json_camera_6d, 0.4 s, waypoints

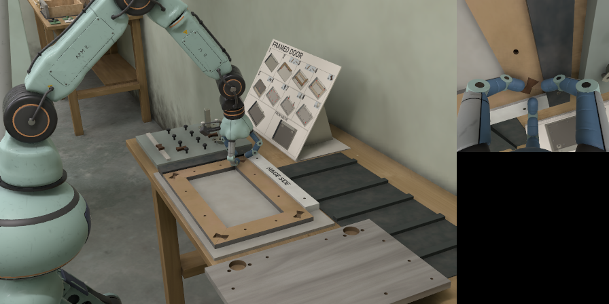R 34 19 1630, 12 82 55, 35 -56 75, 30, tips 0 -23 132, 20 11 132, -20 12 132. Base. Camera 699, -5 -91 -41
{"arm": {"position": [0.034, 0.019, 1.630], "rotation": [-0.930, -0.106, 0.352, 0.349, -0.556, 0.754], "gripper": 0.030, "thumb": [0.000, -0.023, 0.132], "index": [0.020, 0.011, 0.132], "middle": [-0.020, 0.012, 0.132]}, "base": [0.000, 0.000, 0.000]}

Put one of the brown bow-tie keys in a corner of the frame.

{"arm": {"position": [0.033, 0.017, 1.629], "rotation": [-0.930, -0.106, 0.352, 0.349, -0.556, 0.754], "gripper": 0.022, "thumb": [0.000, -0.019, 0.132], "index": [0.016, 0.010, 0.132], "middle": [-0.017, 0.010, 0.132]}, "base": [0.000, 0.000, 0.000]}
